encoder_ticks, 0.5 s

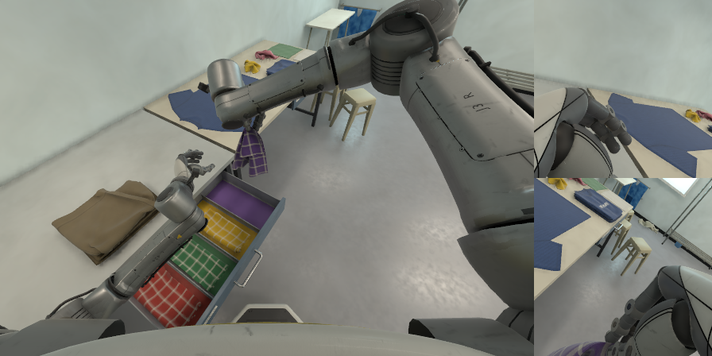R joints 100 22 -99 93 67 -84 129, 693 57 1128, 4 3 -100, 84 -54 2, 0, tips 17 40 135, 26 53 135, 6 58 136, -11 51 132. L joints 5 31 -33 116 -31 -55 124, 621 221 1031, 72 -46 -51, -62 -77 -17, 46, tips 14 -20 134, 25 -82 135, 6 -83 135, -11 -83 131. Torso joints 860. Base. Head 0 52. Camera 132 2 1552, 62 0 -79, 0 -100 0
3190,2302,921,3101,2808,1097,3516,0,17,40,135,26,53,135,6,58,136,-11,51,132,2104,2398,1672,3371,1699,1417,3463,46,14,-20,134,25,-82,135,6,-83,135,-11,-83,131,860,0,0,2048,2047,2635

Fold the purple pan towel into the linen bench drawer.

3197,2241,937,3023,2851,1050,3550,0,19,60,127,22,41,130,6,50,133,-11,52,131,2084,2274,1680,3288,1540,1449,3583,47,13,-19,134,25,-82,135,6,-83,135,-11,-83,131,861,0,0,2048,2047,2635
